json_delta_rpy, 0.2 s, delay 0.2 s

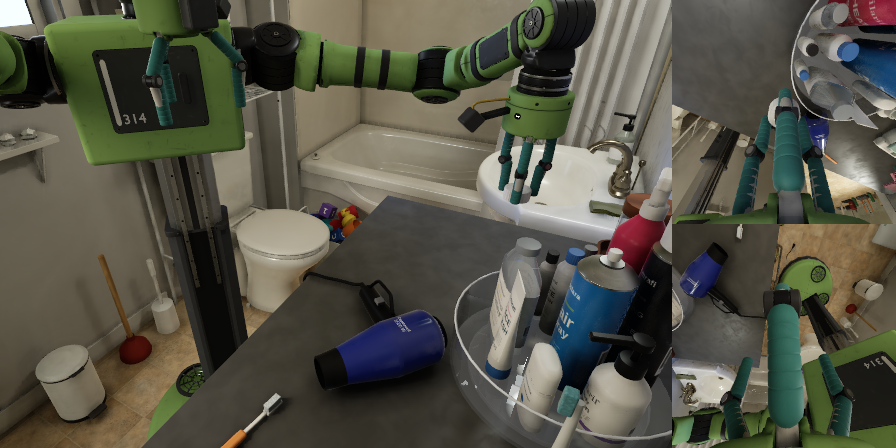R 344 67 366, 0 0 -100, 0 -100 0, 102. L 418 516 228, -1 0 -100, 95 31 0, 37. Camera 896 98 515, -83 23 -52, 27 96 -1

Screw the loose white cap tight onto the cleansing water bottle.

{"right": {"position": {"x": -0.1, "y": 0.1, "z": 0.0}}, "left": {"position": {"x": 30.8, "y": -12.6, "z": 0.5}, "rotation": {"roll": -0.1, "pitch": -0.4, "yaw": 5.6}, "grip": 0.00}}
